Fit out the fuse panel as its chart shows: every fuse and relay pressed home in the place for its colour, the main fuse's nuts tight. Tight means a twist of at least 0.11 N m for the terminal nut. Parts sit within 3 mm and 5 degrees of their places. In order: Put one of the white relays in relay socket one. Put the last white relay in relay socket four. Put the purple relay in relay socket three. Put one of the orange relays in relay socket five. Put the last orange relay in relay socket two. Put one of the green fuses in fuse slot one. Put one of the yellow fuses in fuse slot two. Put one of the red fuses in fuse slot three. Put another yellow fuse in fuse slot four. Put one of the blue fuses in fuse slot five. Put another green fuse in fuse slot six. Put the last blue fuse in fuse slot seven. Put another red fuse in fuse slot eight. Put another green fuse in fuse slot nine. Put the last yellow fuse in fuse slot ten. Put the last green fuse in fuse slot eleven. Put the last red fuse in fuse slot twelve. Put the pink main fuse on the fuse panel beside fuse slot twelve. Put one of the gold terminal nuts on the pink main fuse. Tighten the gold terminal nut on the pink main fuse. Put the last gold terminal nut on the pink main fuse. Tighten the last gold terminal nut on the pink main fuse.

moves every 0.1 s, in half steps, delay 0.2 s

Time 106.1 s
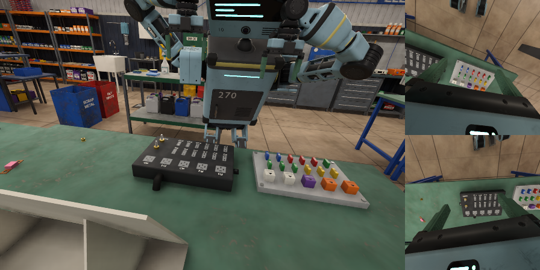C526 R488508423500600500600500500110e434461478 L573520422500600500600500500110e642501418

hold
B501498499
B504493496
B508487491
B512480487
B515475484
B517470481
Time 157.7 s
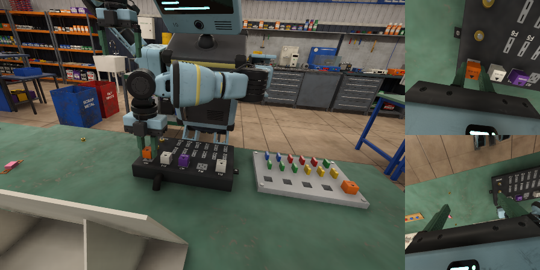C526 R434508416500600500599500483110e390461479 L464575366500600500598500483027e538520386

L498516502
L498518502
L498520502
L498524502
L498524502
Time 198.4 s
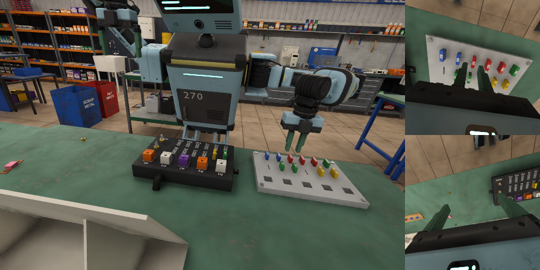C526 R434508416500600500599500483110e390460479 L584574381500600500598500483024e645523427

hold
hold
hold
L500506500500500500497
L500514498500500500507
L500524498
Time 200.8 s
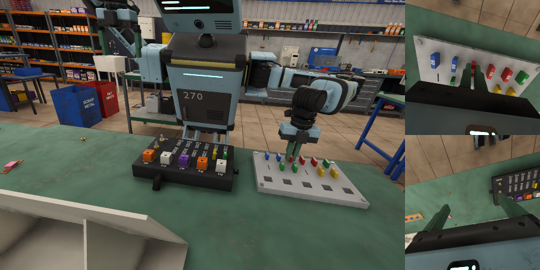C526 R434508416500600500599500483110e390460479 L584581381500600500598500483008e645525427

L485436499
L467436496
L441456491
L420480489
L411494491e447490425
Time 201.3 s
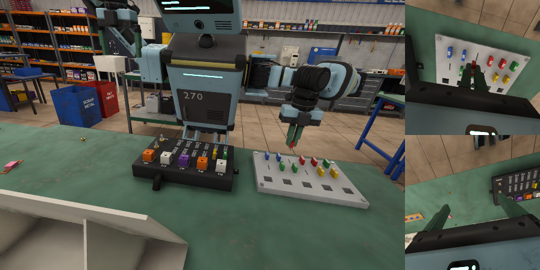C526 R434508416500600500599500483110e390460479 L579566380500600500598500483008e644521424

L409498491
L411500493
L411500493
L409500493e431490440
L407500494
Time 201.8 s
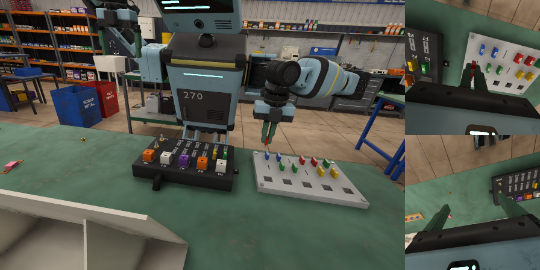C526 R434508416500600500599500483110e390460479 L555565378501600500598499483008e629519404

L409498495
L412500497
L411502495
L411504493
L411504493e417492469
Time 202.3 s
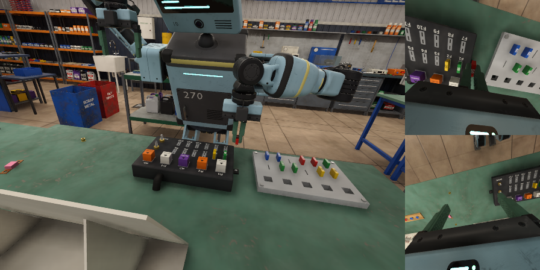C526 R434508416500600500599500483110e390460479 L531565377501600500599499483008e608518390

L413502492
L427506492
L446516492
L473524495
L491524498
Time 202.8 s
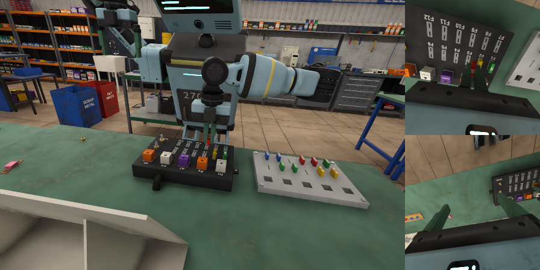C526 R434508416500600500599500483110e390460479 L509566375501600500598499483008e587517382

L500514500
hold
L500500500
hold
hold
L502502498
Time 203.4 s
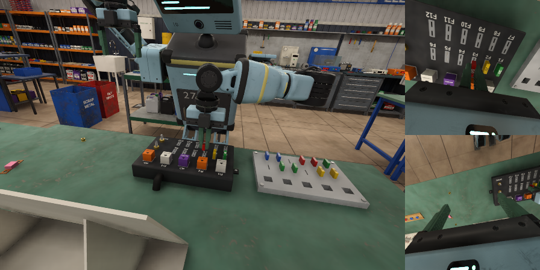C526 R434508416500600500599500483110e390460479 L507570374500600500598500483008e583519381

L503506495
L503510495
L502510498
L500510498
L500512498
L500512500
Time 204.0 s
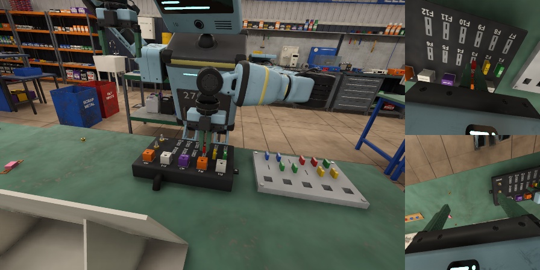C526 R434508416500600500599500483110e390460479 L507572373500600500598500483008e584520381

L500512500
L500512500
L502514498
L502516498
L502516498
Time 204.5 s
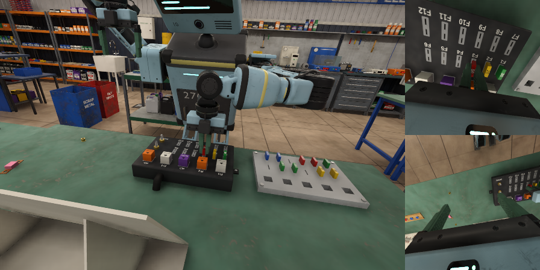C526 R434508416500600500599500483110e390460479 L507575374500600500598500483008e584522381

L502520498
L502522498
L502524498
L502524498
L502528498
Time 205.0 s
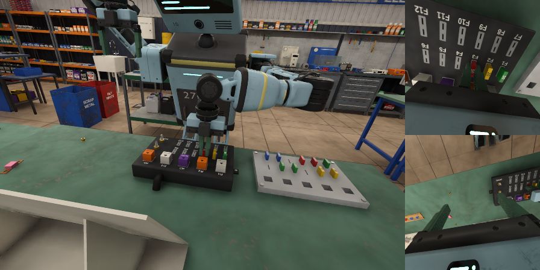C526 R434508416500600500599500483110e390460479 L507577373500600500598500483008e584523381

L500502498500500500500
L502502498
hold
hold
hold
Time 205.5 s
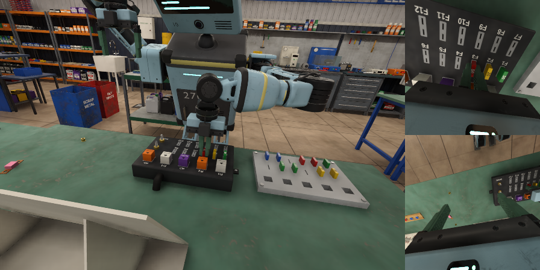C526 R434508416500600500599500483110e390460479 L507576373500600500598500483008e584523381

hold
L502498498
L502494498
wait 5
L500500500500500500500
hold
hold
hold
L500500500500500500514
L500500500500500500513
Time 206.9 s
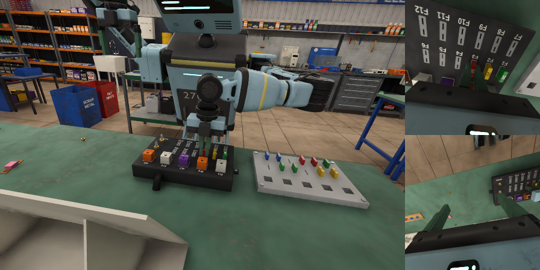C526 R434508416500600500599500483110e390460479 L507576373500600500598500483008e584523381

hold
hold
hold
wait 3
L502484500
L506468497
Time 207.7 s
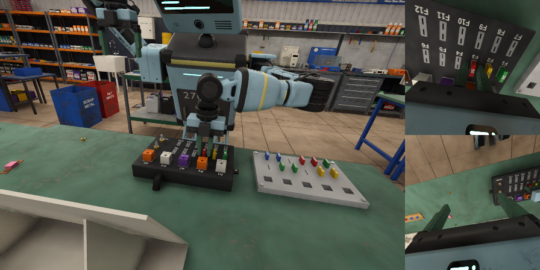C526 R434508416500600500599500483110e390460479 L507576373500600500598500483021e584523381

L522462496
L542468494500500498503
L564480494
L582490492
L590498491
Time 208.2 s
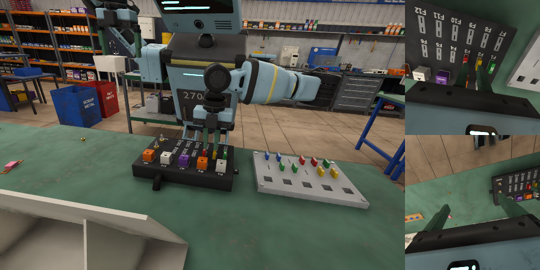C526 R434508416500600500599500483110e390460479 L513569372500600500598500483024e588520382

L590500491
L590500493
L590498493e577496542
L590500493
L588500491
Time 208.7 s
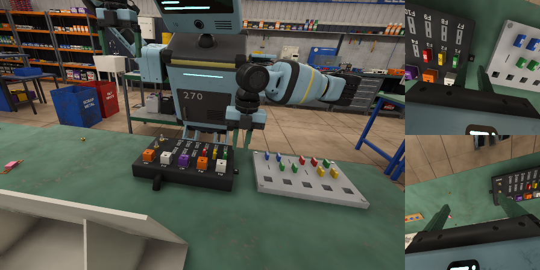C526 R434508416500600500599500483110e390460479 L537568370500600500598500483024e609520390

L588502491
L588500491
L588500491
L590500491
L590500491
